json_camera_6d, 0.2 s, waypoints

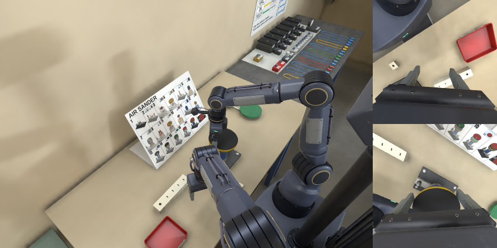R 118 61 1049, 1 70 72, 9 -71 69, 109. L 62 255 894, 1 70 72, -96 21 -19, 75. Base. Camera 969, -1 -70 -72
{"right": {"position": [0.118, 0.061, 1.049], "rotation": [-0.995, -0.063, 0.071, 0.095, -0.715, 0.693], "gripper": 0.109}, "left": {"position": [0.062, 0.255, 0.894], "rotation": [0.280, 0.688, -0.670, -0.960, 0.208, -0.187], "gripper": 0.075}, "base": [0.000, 0.000, 0.000]}

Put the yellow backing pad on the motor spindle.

{"right": {"position": [0.118, 0.059, 1.047], "rotation": [-0.996, -0.062, 0.068, 0.092, -0.719, 0.688], "gripper": 0.100}, "left": {"position": [0.062, 0.255, 0.894], "rotation": [0.280, 0.688, -0.670, -0.960, 0.208, -0.187], "gripper": 0.075}, "base": [0.000, 0.000, 0.000]}
